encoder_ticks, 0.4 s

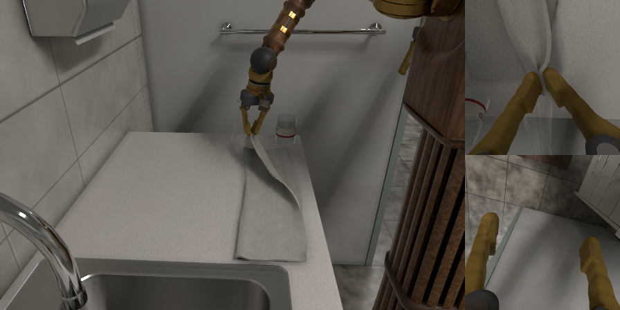R joints 117 2 58 107 110 55 -89, 363 27 257, -1 0 -100, 0 100 0, 100. L joints 102 14 -43 115 -66 36 68, 258 527 102, 3 14 -99, -46 88 11, 4. Torso joints 643. Camera -712 521 538, 88 6 -47, 6 -100 -1
3376,2069,2711,3264,3304,2679,1036,100,3213,2206,1562,3359,1300,2454,2823,4,643

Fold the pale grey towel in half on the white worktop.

3379,2071,2713,3266,3306,2681,1035,100,3142,2027,1591,3388,1446,2487,2652,0,641
